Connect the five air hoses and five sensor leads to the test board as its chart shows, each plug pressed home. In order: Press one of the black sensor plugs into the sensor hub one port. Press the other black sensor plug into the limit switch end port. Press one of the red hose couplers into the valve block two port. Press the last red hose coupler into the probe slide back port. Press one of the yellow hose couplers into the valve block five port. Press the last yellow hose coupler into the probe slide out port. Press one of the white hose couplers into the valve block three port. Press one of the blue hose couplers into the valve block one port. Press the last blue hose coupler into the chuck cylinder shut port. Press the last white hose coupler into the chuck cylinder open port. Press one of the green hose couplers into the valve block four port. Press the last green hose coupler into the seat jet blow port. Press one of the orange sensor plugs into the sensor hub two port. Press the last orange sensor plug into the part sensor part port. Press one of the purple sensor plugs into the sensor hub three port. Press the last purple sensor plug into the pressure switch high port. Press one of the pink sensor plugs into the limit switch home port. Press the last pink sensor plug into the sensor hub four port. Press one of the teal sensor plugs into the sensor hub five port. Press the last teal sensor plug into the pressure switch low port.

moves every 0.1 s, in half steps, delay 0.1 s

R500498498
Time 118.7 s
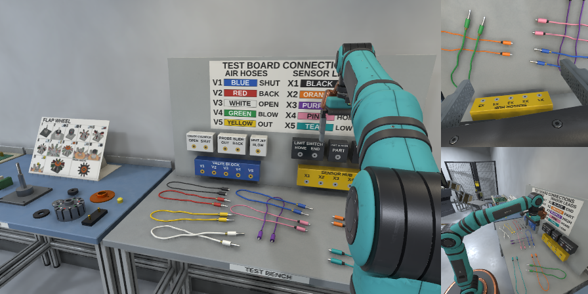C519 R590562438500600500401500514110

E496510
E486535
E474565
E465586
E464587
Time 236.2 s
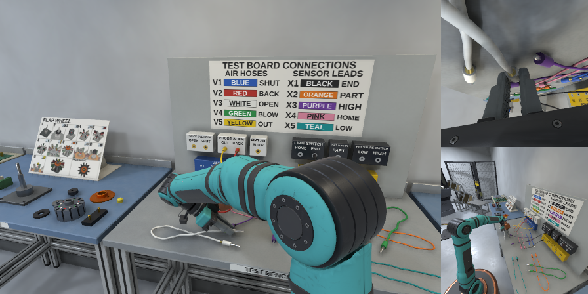C519 R507634433576565500500500600014

R476406505500488502500
R471400508502484502500
R467396509502482500500
R462400512502478500500
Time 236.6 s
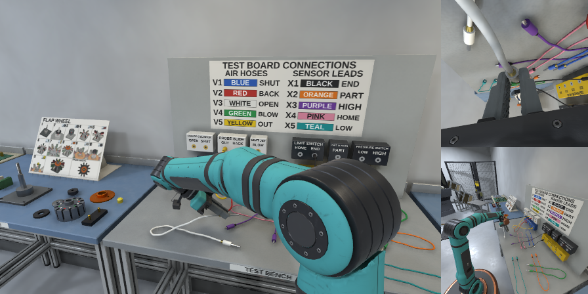C519 R502619434575566506492500600014

R459402517500478500500
R458402519500476500500
R457400518500474500500
R457400516500472498500
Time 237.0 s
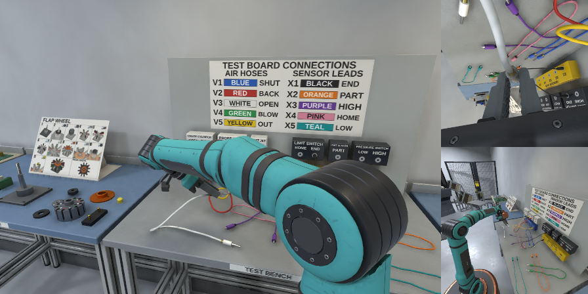C519 R494600437573566518476500597014

R458398517502472499500
R458398517503470499500
R458398520502470501500
R459400523500468500500
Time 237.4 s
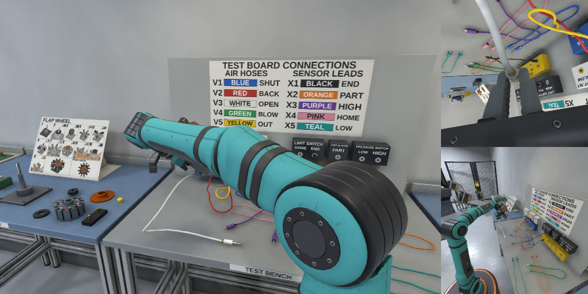C519 R487584440570565529461500592014

R457400523500468500500
R456400521503466499500
R455398519503464499500
R457396519502460501500
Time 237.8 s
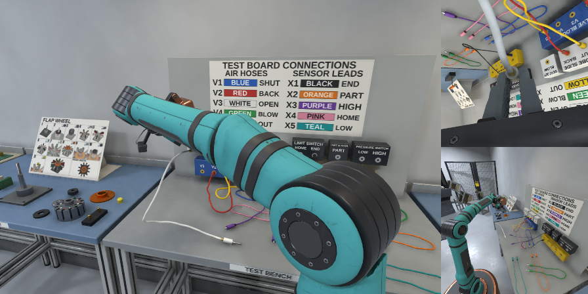C519 R477564445561565544441500581014

R457398519500460500500
R457402518501460501500
R459412518503460500500
R460418518503458500500
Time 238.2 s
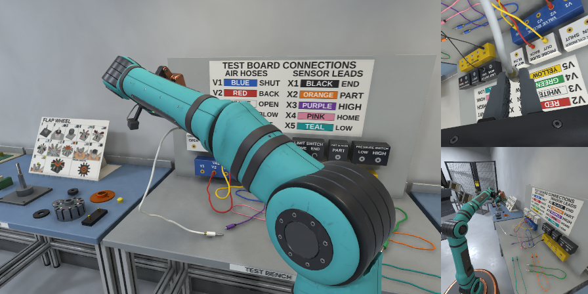C519 R470549449550566556425500566014

R464422515503458500500
R466422513501460502500
R469432511501464502500
R474444511500468500500
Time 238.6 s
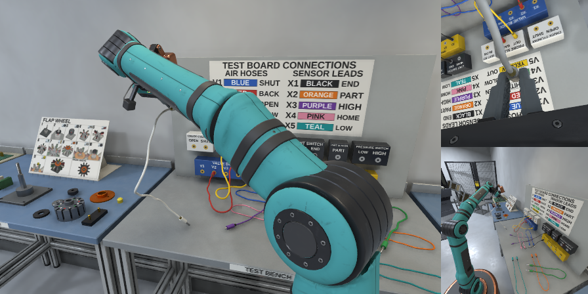C519 R463535452535565567411500546014

R482458508500476500500
R487468505503482501500
R494480500501490502500
hold
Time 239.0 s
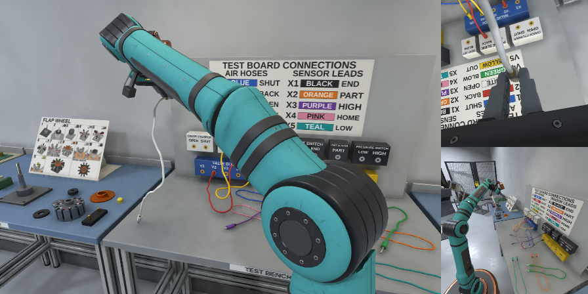C519 R459528454524565572405500532014

hold
hold
hold
hold
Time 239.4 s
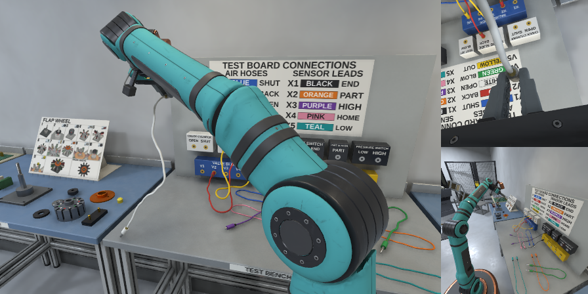C519 R459528454524565572405500531014

hold
hold
hold
hold
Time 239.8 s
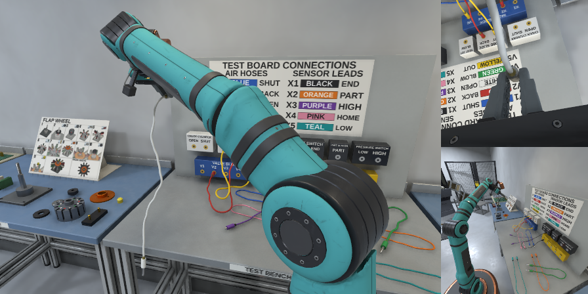C519 R459528453524565572405500531014

hold
hold
hold
hold
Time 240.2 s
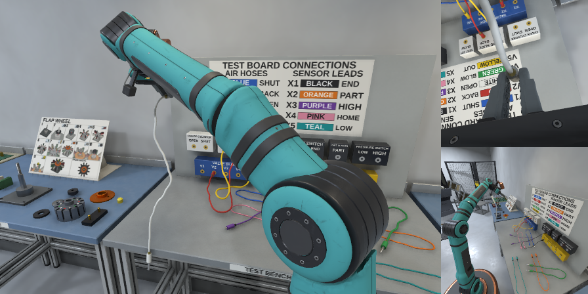C519 R459528453524565572405500531014

hold
hold
hold
hold
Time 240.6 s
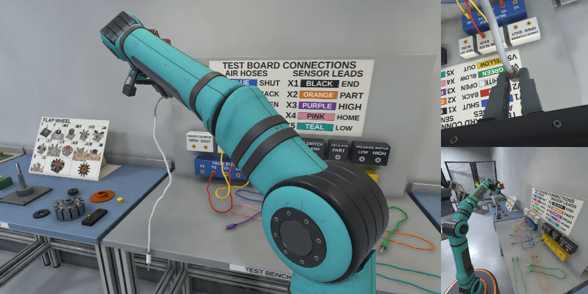C519 R459528453524565572405500531014

hold
hold
hold
hold
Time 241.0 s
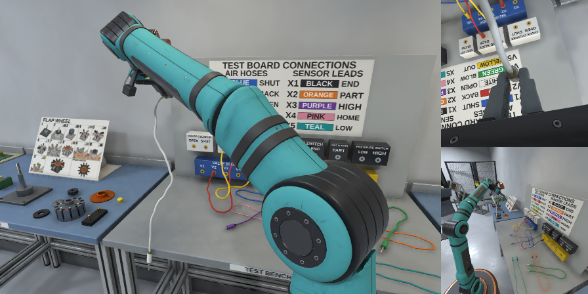C519 R459528453524565572405500531014

hold
hold
hold
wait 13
R501484498502500499500
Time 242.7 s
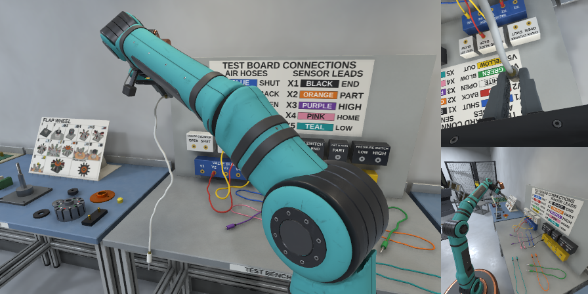C519 R459528453524565572405500531014

R499466498504500499500
R496442499508500498500
R494426500510500497500
R494412502513500496500
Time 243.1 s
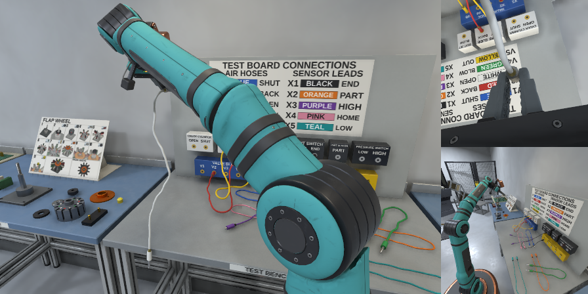C519 R459522454524563574405500531014

R495404505519500495500
R494400516526500491500
R490408530530500490500
R488424553532500489500
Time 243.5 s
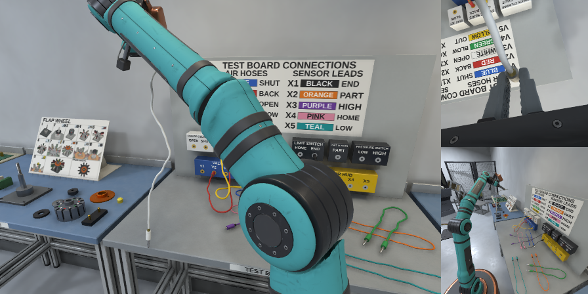C519 R457505456526553581405500531014

R489444573531500492500
R489464588525500493500
R486482593517500495500
R483500592
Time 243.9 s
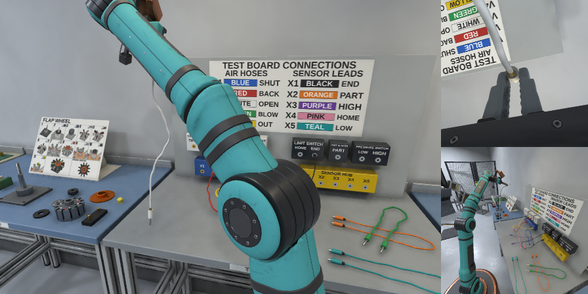C519 R454496471529537588405499531014

R485516589
R487532584
R490546577
R497562567
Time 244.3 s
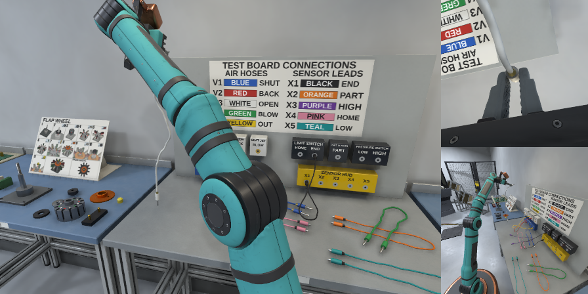C519 R451500485529536589405499531014

R504574555498500501500
R509584541494502500500
R511590532490504501500
R507594525488504501500
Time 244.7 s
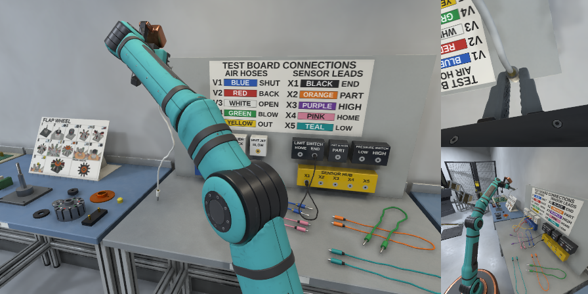C519 R452516496530538588405500532014

R505596517486504502500
R507594508484506503500
R509592502482506501500
R509592501482506501500
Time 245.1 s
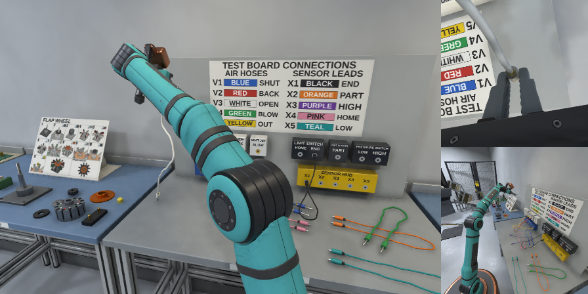C519 R453534499532546583406503535014

R508594504481506500500
R508596504483506499500
R508598504483506499500
R511598502482504498500
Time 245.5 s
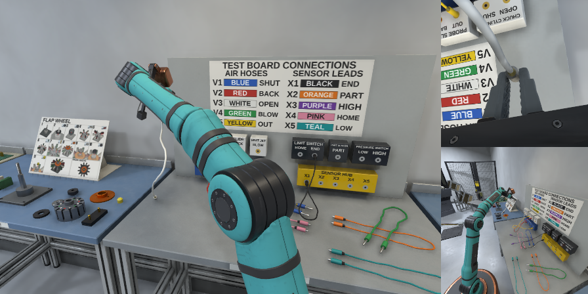C519 R454549500535553577408507538014

R513598502481504494500
R515600499481502490500
R517598494482500485500
R517586494484498485500
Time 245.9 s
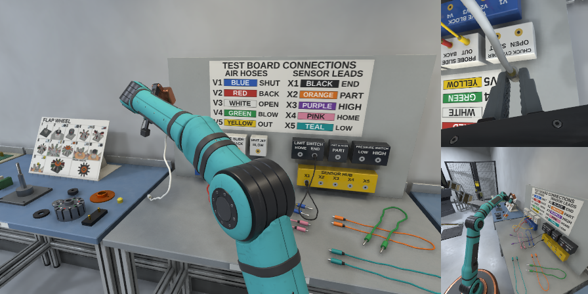C519 R456568501539560570409515538014

R515572495484498486500
R512556498488498489500
R510542499491500493500
R508522497
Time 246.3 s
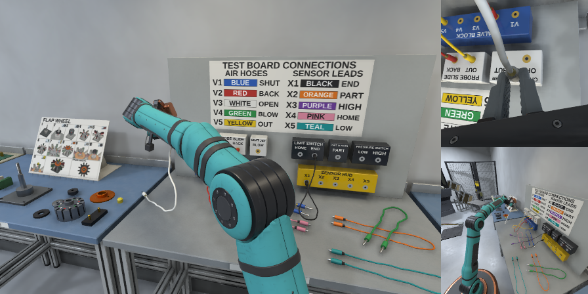C519 R458581500543562565410526535014

R503506497497500499500
hold
hold
hold
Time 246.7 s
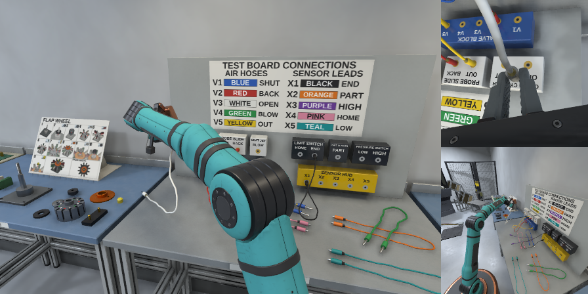C519 R458583500544563564410527535014

hold
hold
hold
hold
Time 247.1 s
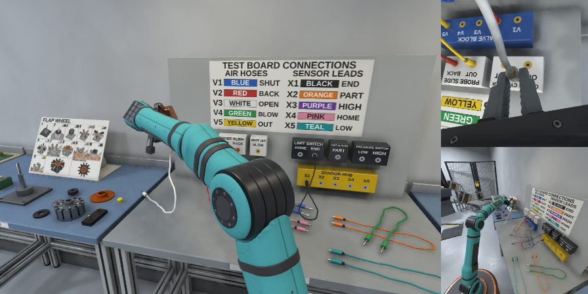C519 R458583500544563564410527535014

R509506497499500496500
R520516496497498491500
R533532493495498485500
R543544490493496479500
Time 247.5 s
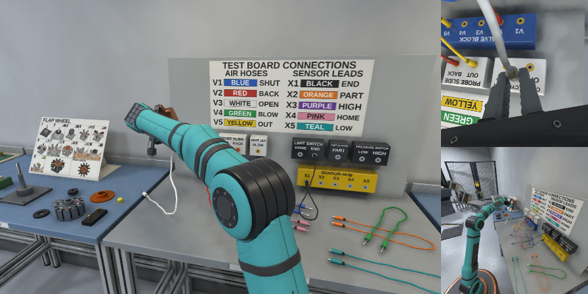C519 R460585500546562564411531534014

R551558490492496475500
R556566490490496474500
R556570493490496474500
R553568494490496474500
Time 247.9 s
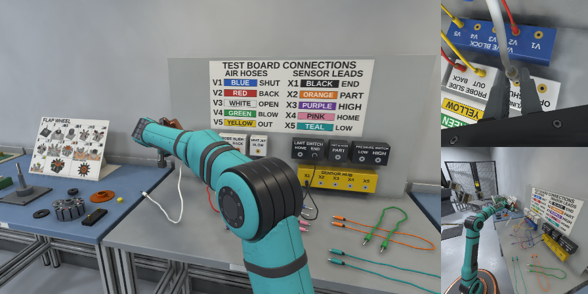C519 R469596499553558562416545530014

R553568495492496473500
R552568493493496475500
R554568493494496477500
R556564493493496481500
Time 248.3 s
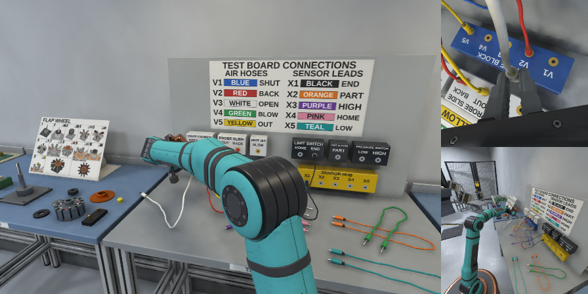C519 R480611498561551561425561524014

R560558499494496485500
R566552506496496491500
R567546521499496496500
R567540530500494500500
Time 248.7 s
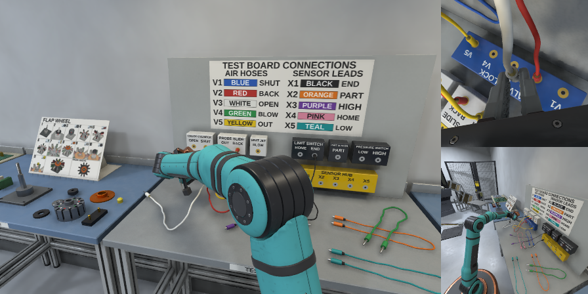C519 R491621500563548561429567521014

R557528532
R542516525
R527506521
R516502517
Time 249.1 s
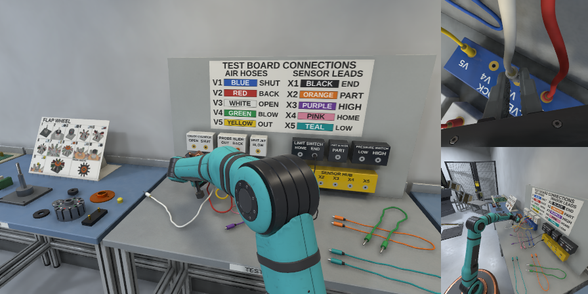C519 R498625505562548562428567519014

R509498516
R507496515
R505496513
R504496511
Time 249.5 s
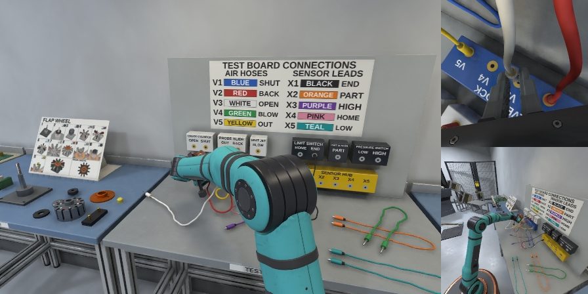C519 R500626508562548562428567519014

R502496508
R501496506
hold
hold
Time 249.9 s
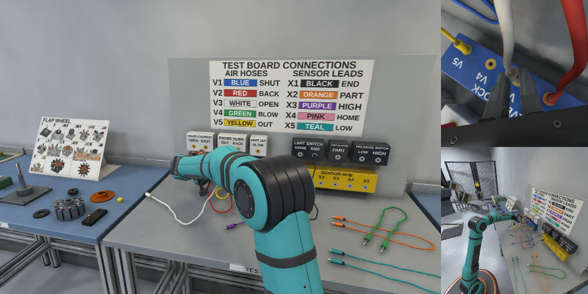C519 R500626510562548562428567519014

hold
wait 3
R504498501500498500500
R507498503
R507498505
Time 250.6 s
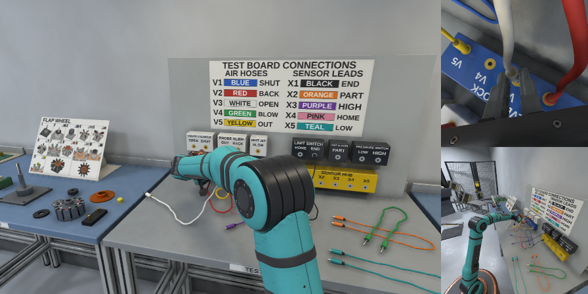C519 R500626510561548563428567519014

R505498505
R505498507
R504498507
hold
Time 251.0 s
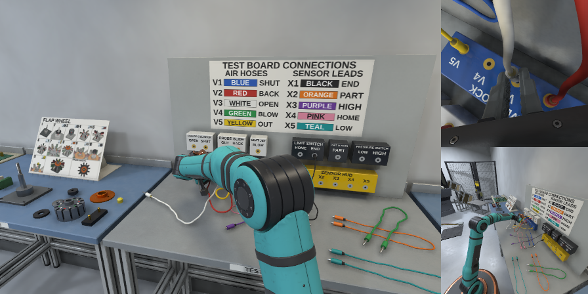C519 R501626512561548563428567518014

R502496502
R503496505500498502500
R506496509
R506496511
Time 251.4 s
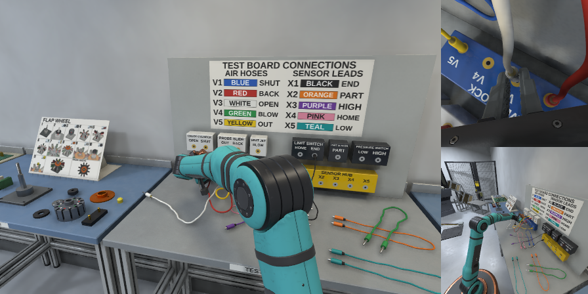C519 R501626513561548563428567518014

R504498509
R504498509
R506498511
R507498513
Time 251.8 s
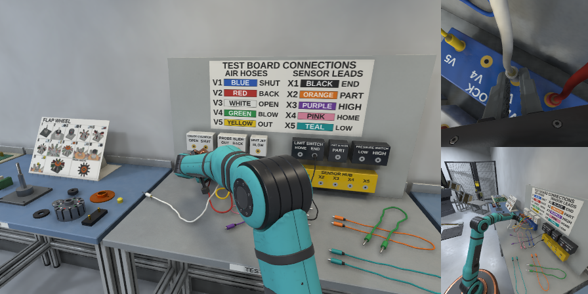C519 R502626514561549563428567518014

R507498513
R506498511
R506498511
R507498513
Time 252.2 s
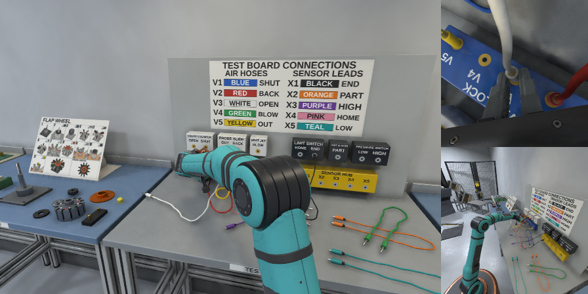C519 R502626516561549563427566518014

R507496513
R507496513
R506496509
R506496509
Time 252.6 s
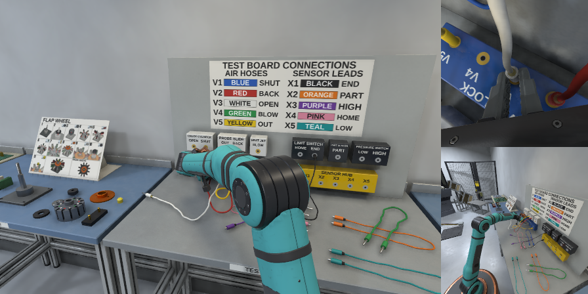C519 R503626518560549563427566518014

R506496509
R506496509
R506496509
R506496509
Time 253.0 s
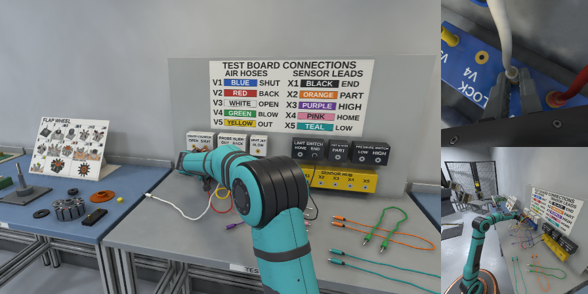C519 R503626519560549562427566518014

R502496498500500500500
hold
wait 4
R504496499502500500500
R504496497
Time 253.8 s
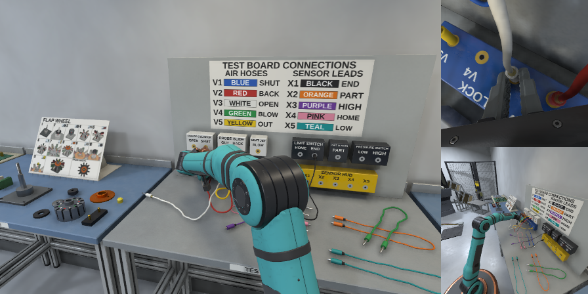C519 R503626519560549562427567518014

hold
R503496495
R501496494
hold
R502496498500500500500
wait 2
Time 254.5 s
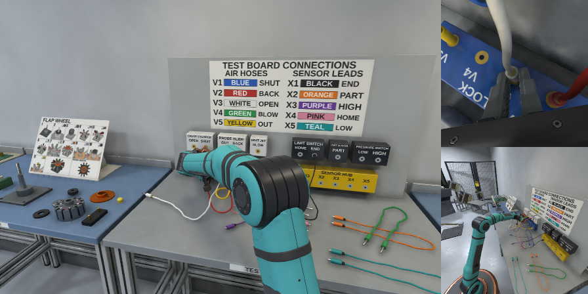C519 R503626519560549563427566518014

hold
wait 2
R502496498500500500515
R502496498500502500507
hold
